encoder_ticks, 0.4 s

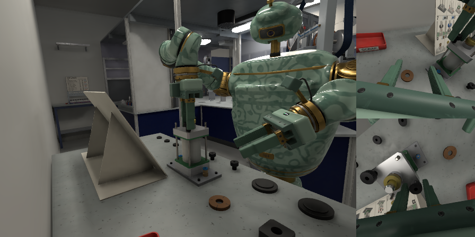R joints 128 16 -107 84 -96 101 -122, 535 -56 1015, 1 0 -100, 43 90 1, 31. L joints 71 59 -61 129 66 -47 -141, 532 111 985, 60 -67 -44, -74 -67 0, 57. Torso joints 235. Base. Camera 893 317 1125, -64 -74 -18, -75 66 -5
3508,2231,836,3007,952,3197,655,31,2852,2717,1357,3517,2803,1515,440,57,235,0,0,2048

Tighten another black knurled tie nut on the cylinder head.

3514,2230,828,3005,963,3189,287,0,2852,2717,1357,3518,2803,1515,441,57,235,0,0,2048
